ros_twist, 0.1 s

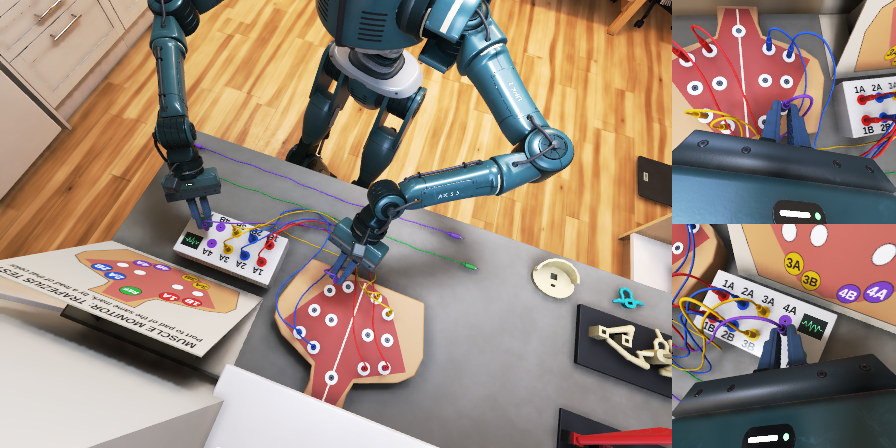R 641 -24 892, 40 44 -80, 77 -64 3, 10. L 564 303 915, 61 -2 -79, -5 -100 -2, 10. Base. Camera 747 370 1632, -36 -18 -92, -58 81 6

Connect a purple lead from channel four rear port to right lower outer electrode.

right_twist: {linear: {x: 0.034, y: 0.029, z: -0.026}, angular: {x: 0.20, y: -0.06, z: -0.08}}
right_gripper: {position: 0.000}
left_twist: {linear: {x: 0.028, y: -0.008, z: -0.111}, angular: {x: -0.07, y: -0.12, z: 0.05}}
left_gripper: {position: 0.000}
cmd_vel: {linear: {x: 0.000, y: 0.000}, angular: {z: 0.00}}
